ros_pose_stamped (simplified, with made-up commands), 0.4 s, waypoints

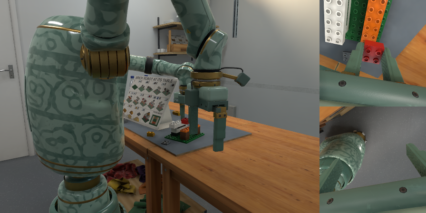R 294 -373 205, 0 0 -100, 0 -100 0, 110. L 463 114 114, 0 -1 -100, 55 -84 1, 30. Base. Camera 39 -845 386, 29 94 -20, 95 -30 -1
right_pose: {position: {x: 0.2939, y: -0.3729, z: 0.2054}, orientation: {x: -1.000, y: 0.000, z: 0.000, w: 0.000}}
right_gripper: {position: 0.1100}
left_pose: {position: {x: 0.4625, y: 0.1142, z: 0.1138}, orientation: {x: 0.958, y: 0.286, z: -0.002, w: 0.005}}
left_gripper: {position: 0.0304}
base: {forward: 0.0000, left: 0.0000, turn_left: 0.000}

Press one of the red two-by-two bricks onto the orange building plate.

right_pose: {position: {x: 0.2939, y: -0.3733, z: 0.2055}, orientation: {x: -1.000, y: 0.000, z: 0.000, w: 0.000}}
left_pose: {position: {x: 0.4607, y: 0.1229, z: 0.0985}, orientation: {x: 0.959, y: 0.283, z: -0.004, w: 0.002}}
left_gripper: {position: 0.0206}
base: {forward: 0.0000, left: 0.0003, turn_left: 0.000}
